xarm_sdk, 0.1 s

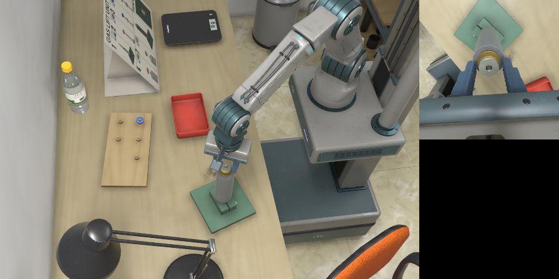R 476 332 229, 0 -1 -100, 92 -40 1, 38. Camera 625 968 1341, -9 -54 -83, -99 13 2
arm.set_servo_cartesian([476.5, 331.9, 229.3, 179.5, 0.6, 66.4])
arm.set_gripper_position(295)

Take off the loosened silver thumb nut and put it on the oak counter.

arm.set_servo_cartesian([475.5, 332.0, 229.1, 179.5, 0.6, 65.4])
